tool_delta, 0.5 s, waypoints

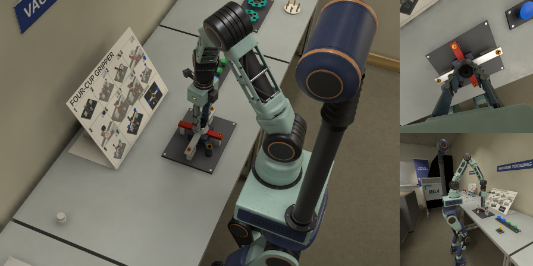R 52 1319 1184, 0 100 0, 57 0 82, 40. Base. Camera 1424, 3 76 65, 100 -4 0

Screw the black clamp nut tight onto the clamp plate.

R500500500499499400512 B500500500
